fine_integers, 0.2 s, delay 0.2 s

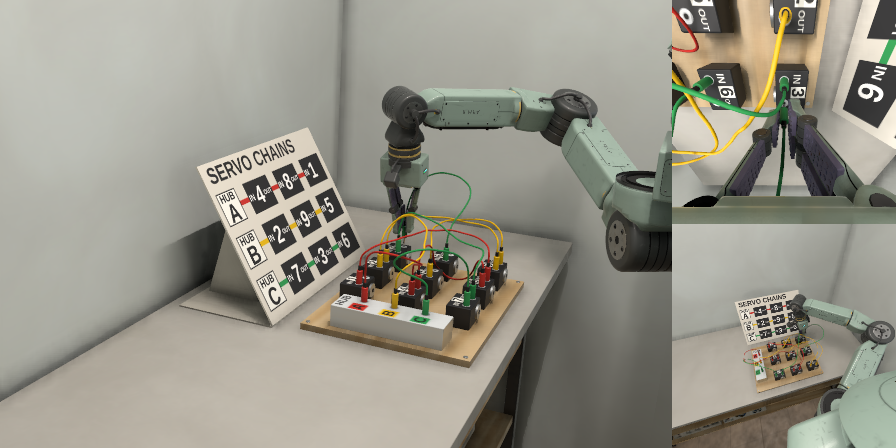R 689 -66 105, 0 -18 -98, 100 0 0, 9. Base. Camera 175 1448 604, 38 -87 -30, -91 -41 3
68891,-6644,10494,21264,21251,-1891,943,0,0,0

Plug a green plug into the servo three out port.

68908,-6728,10131,21264,21264,-1886,495,-3,1,0
